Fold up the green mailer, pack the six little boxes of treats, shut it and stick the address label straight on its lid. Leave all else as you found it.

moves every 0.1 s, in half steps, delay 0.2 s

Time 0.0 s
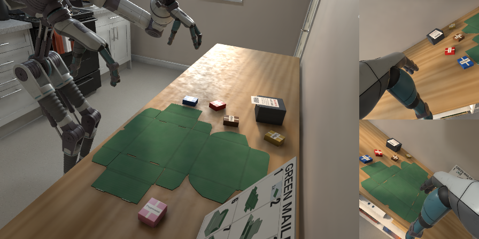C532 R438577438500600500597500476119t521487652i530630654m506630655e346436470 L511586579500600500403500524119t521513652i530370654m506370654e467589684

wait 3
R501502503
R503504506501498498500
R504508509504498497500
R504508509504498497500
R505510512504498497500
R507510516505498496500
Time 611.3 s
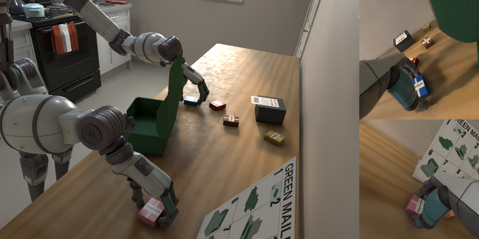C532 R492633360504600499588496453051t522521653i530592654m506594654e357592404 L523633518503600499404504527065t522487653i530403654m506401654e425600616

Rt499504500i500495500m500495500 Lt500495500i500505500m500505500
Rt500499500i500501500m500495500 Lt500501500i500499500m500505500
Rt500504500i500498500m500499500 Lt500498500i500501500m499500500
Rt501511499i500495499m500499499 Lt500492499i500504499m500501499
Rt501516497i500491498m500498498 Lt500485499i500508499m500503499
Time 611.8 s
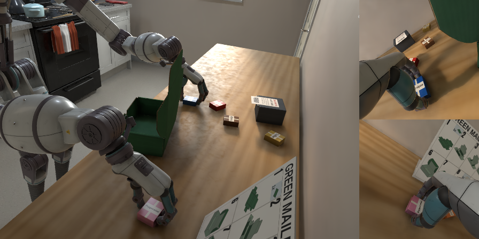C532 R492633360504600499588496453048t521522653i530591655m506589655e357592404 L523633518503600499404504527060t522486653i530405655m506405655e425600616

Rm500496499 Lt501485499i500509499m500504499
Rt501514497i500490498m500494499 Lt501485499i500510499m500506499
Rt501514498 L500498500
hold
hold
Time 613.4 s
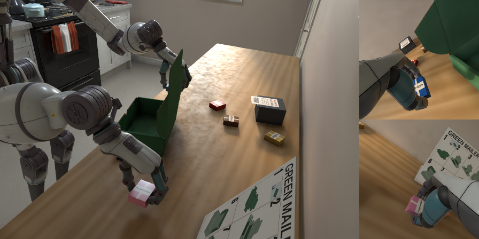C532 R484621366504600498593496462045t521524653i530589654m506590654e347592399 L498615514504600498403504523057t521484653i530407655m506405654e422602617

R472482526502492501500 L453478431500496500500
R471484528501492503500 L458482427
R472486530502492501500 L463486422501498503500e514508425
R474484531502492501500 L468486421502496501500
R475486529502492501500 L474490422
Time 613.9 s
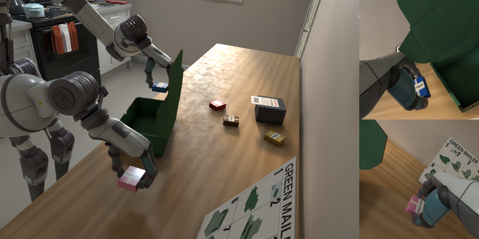C532 R476615373504600498595496469045t521524653i530589654m506590654e340594397 L485609496504600498402504521057t521484653i530407655m506405654e424606600

R475488532502492501500 L478494419500498500500
R473490533502492501500 L484496418500498500500e511498422
R474488531500492500500e472498489 L486496417500496500500
R474488531500492500500 L491500417
R474490531502492501500 L495502417500498500500
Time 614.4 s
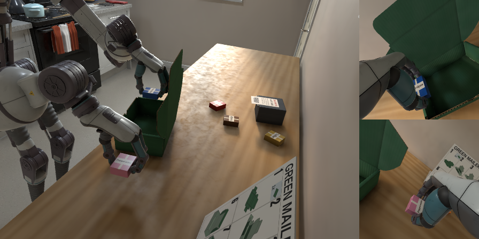C532 R469612382504600499597496476045t521524653i530589654m506590654e333594395 L479607475504600499402504518057t521484653i530407655m506405654e427606578

R473494533502492501500 L498504417500496500500
R475490529500492500500 L500504420
R483496518 L500504450e503490461
R494498506502498501500
L501500503
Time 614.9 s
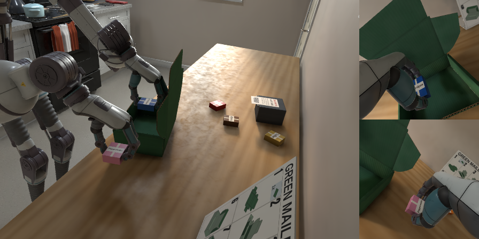C532 R462610390504600499599496483045t521524653i530589654m506590654e327595394 L479608453503600500401503515057t521484653i530407655m506405654e427603559

hold
L500500500498500499500
hold
L500512500
L502530501
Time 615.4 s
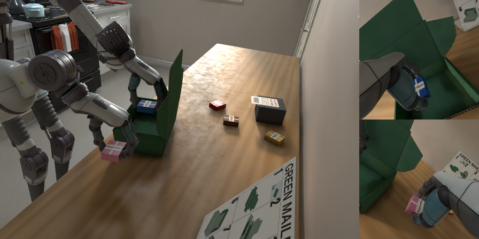C532 R462610391504600499599496484045t521524653i530589654m506590654e327595394 L479608453504600499401504515057t521484653i530407655m506405654e427603560

L502546501
L502548501
L502546501
L502548501
L500552500e490510515
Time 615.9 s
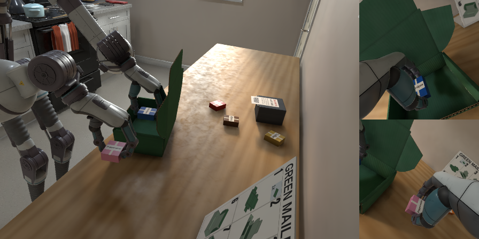C532 R462610391504600500599496484045t521524653i530589654m506590654e327595394 L479618453504600499401504515057t521484653i530407655m506405654e424607562

L501550498498502499500
L502540501
L499528502
L500516500500500500500
L500514500
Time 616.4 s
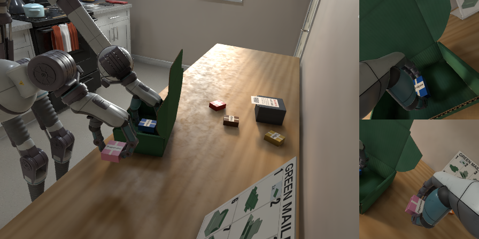C532 R462610391504600500599496484045t521524653i530589654m506590654e327594394 L479630453504600499401504516057t521484653i530407655m506405654e421609565

L500510500
hold
hold
Lt501488499i499507499m500504499
Lt500496500i500502500m500501500
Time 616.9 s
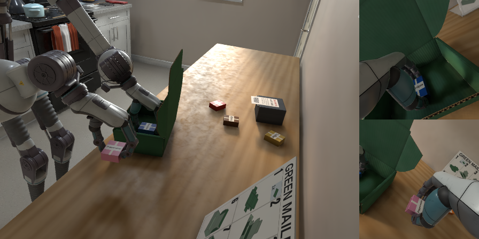C532 R462610391504600500599496484045t521524653i530589654m506590654e327594394 L479633453504600499401504516057t521484653i530407655m506405654e420610565

Lt500501500i500499500m500499500
hold
Lt500501500i500499500m500499500
Rt502515498i499491499 Lm500499500
Lt500503500i500497500m500497500
Lt500506500i500492500m500493500
Lt500504500
Lt500500499
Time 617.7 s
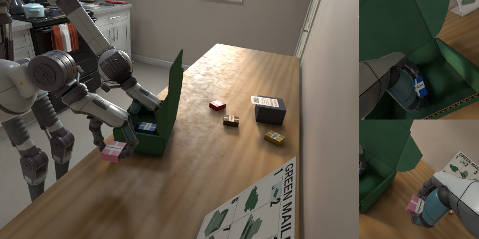C532 R462610391504600500599496484045t522524653i529590655m506590654e327594394 L479633453504600499401504516064t521487653i530403655m506402655e420610565

Lt500497500
hold
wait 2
L500466504500506500500t500504500i500496500m500496500
L499432511500512500500
L499418527500514500500t500504500e530480524
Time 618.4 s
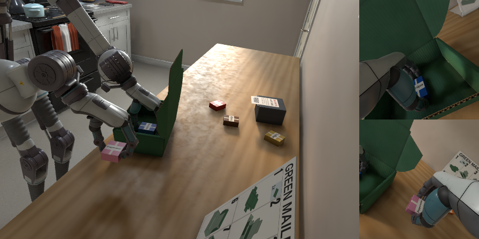C532 R462610390504600500599496484045t522524653i529590655m506590654e327595394 L479632453504600499401504516070t521487653i530397655m506397654e421609566

R500500504 L495432543502514501500
R506498526 L498444561502512501500m500499500
R513492551 L504454571499512502500
R517490564 L508470580499514502500e512490582
R518492567 L511480584500514500500
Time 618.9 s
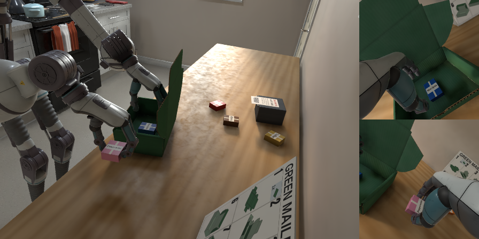C532 R463609394504600500599496484045t522524653i529590655m506590654e329596396 L479614463504600499404505528079t521492653i530393655m506393654e427606577

R519494565 L515486584502514501500
R517498564 L516492582501514503500
R517498564t500514497i500490498 L516494582499514502500
R518498562 L516498587500514500500e493480596
R519502565 L520500593500512500500
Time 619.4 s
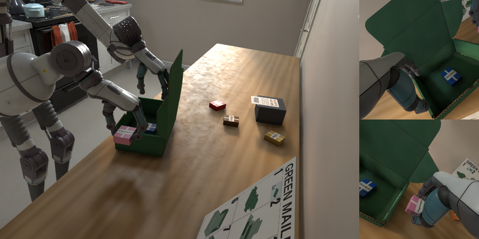C532 R468608411504600499599496484045t522524653i529590655m506590654e337599401 L482609485504600498409504541079t521492653i530393655m506392654e427603601

R519502565 L526502594499512502500
R517510564 L542506585501514503500
R517516560 L562506570500514500500
R517534553500502500500 L587508546500512500500
R514550544 L604512523499512502500
